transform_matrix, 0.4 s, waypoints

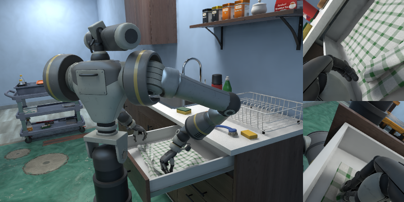R 250 -181 802, -14 -10 -98, -57 82 0, 0, tips 12 30 105, 20 39 104, 5 38 105, -8 36 47, -18 35 43. L 527 94 828, 10 10 -99, -71 70 0, 41, tips 12 -12 104, 20 -60 103, 5 -72 105, -9 -34 56, -18 -33 50. Camera -672 -493 1425, 90 37 -25, 36 -93 -6
right matrix: -0.810 -0.568 -0.145 0.250 -0.560 0.823 -0.099 -0.181 0.175 0.001 -0.985 0.802; gripper: 0.000; thumb: 0.012 0.030 0.105; index: 0.020 0.039 0.104; middle: 0.005 0.038 0.105; ring: -0.008 0.036 0.047; little: -0.018 0.035 0.043
left matrix: -0.694 -0.713 0.100 0.527 -0.706 0.701 0.097 0.094 -0.139 -0.003 -0.990 0.828; gripper: 0.041; thumb: 0.012 -0.012 0.104; index: 0.020 -0.060 0.103; middle: 0.005 -0.072 0.105; ring: -0.009 -0.034 0.056; little: -0.018 -0.033 0.050

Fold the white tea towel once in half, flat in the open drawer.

right matrix: -0.810 -0.568 -0.144 0.250 -0.560 0.823 -0.098 -0.181 0.174 0.001 -0.985 0.803; thumb: 0.015 0.058 0.093; index: 0.015 0.027 0.099; middle: 0.003 0.026 0.098
left matrix: -0.690 -0.713 0.127 0.528 -0.702 0.702 0.120 0.099 -0.175 -0.006 -0.985 0.808; gripper: 0.043; thumb: 0.012 -0.011 0.104; index: 0.020 -0.067 0.105; middle: 0.005 -0.068 0.105
